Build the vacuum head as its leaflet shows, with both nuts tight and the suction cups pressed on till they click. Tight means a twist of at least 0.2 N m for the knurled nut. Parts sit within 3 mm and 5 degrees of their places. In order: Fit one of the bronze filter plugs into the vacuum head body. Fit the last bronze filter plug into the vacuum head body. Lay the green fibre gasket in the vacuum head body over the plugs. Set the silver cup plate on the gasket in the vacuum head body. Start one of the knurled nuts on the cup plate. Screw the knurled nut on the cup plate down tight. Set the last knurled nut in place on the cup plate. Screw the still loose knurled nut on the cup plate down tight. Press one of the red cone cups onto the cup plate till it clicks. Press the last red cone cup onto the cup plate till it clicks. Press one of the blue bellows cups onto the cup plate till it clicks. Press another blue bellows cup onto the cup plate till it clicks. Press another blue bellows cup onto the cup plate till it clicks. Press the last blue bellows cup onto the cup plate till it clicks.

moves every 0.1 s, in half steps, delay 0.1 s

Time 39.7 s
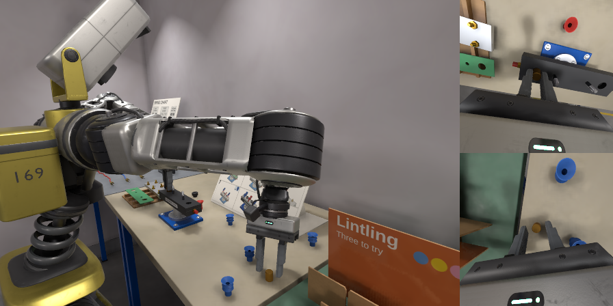C511 R516599383487597477413500549036e514517329 L438579483500600500559500419017e378499515

hold
hold
L500506500
R500500500500500500464 L500512500500500500514
L500510500
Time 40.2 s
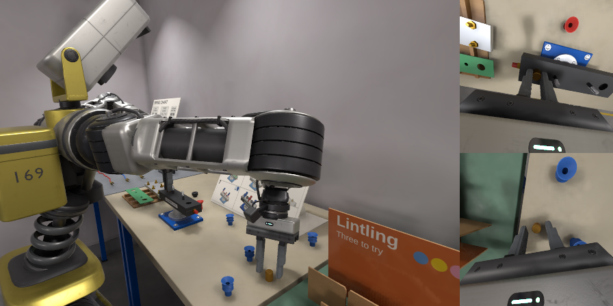C511 R516599382487597477413500549034e515517329 L438581483500600500559500419022e378500515

hold
hold
R498496501 L500496500
R500472510500502500500 L498474501500504500500
R495448523 L496450505500510500500
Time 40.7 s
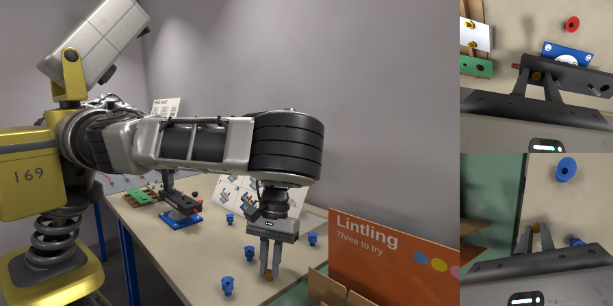C511 R516599383487597477413500549016e514517329 L438581483500600500559500419031e379500515

R476440549500506500500 L483450517500520500500
R452444574500512500500 L464466533500532500538e443490499
R435456588500514500500 L442494553500552500500e415506502
R426470589500516500500 L424518569500570500500
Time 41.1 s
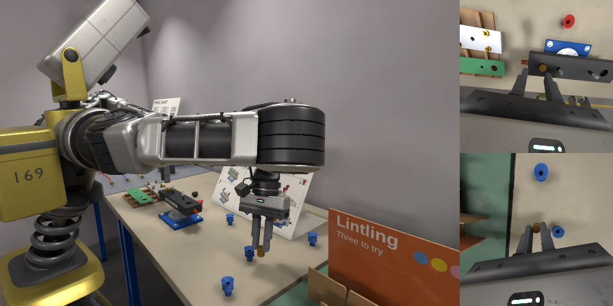C511 R511587393486597478416500554016e517513335 L434572487500600500546500411048e370497515

R425476591500518500500 L417530576500582500500
R426478589501520502500e516482599 L417532576501588502500
R427480587501520502500e507478603 L417532576501590502500
R425480588501520502500e500480603 L417530576501590502500
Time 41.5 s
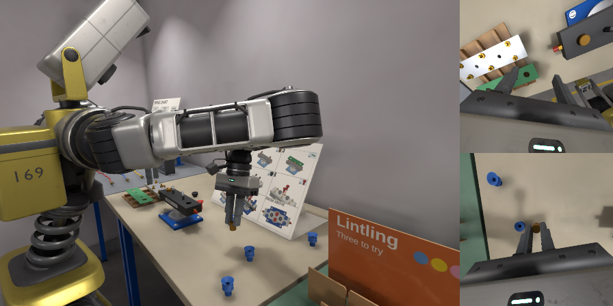C511 R494581413484597480423501564016e523509357 L417577503500600500489500401069e347505513

R425478591501520502500e493488603 L417530576500584500500
R425478591501520502500e484488605 L417532576500576500500
R425480591501518502500e475488603 L432542563503560500500
R426480589502514499500e469490598 L451550545503540500500
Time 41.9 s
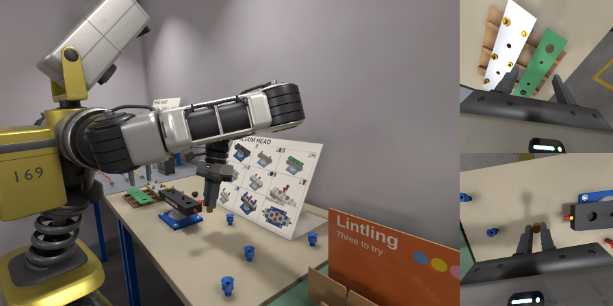C511 R478576432481596482434500575016e521505380 L398584519500600499433500426069e329513505

R435486578502510499500e465494586 L473548524501522502500
R446494563501508502500e467498570 L491538509
R467506540e486500532 L501522502e504508502
R485518520e491510521
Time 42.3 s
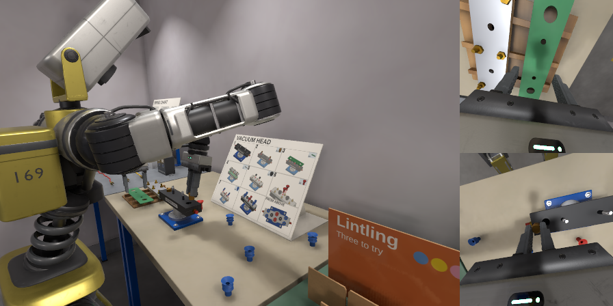C511 R463573449479597484440501580016e514504399 L391594526500600500420500441069e327516504

R495518506
hold
hold
hold
